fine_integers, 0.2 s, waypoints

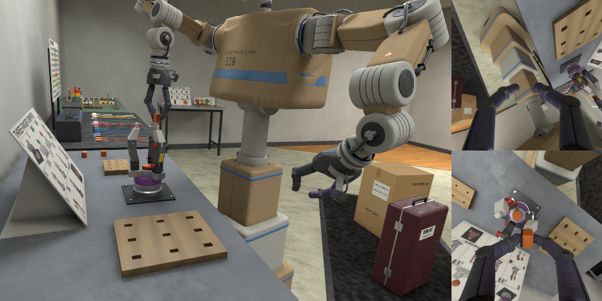R 367 -89 281, 1 0 -100, -28 96 0, 14, tips 0 -16 145, 0 15 146. L 266 429 188, -19 -67 -72, 74 -57 34, 25, tips 0 21 146, 0 -20 147. Base. Camera 822 789 422, -63 -73 -24, -77 64 8
36660,-8931,28075,-4378,31013,-51,1433,0,-1592,14513,0,1501,14578,26575,42886,18784,22774,9431,-6182,2476,0,2098,14637,0,-2037,14674,0,0,0

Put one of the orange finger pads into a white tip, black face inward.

36792,-9035,27565,-4157,31265,81,0,0,759,13336,0,-1892,12684,26580,42899,18778,22783,9440,-6176,2479,0,2099,14636,0,-2034,14667,2,0,3
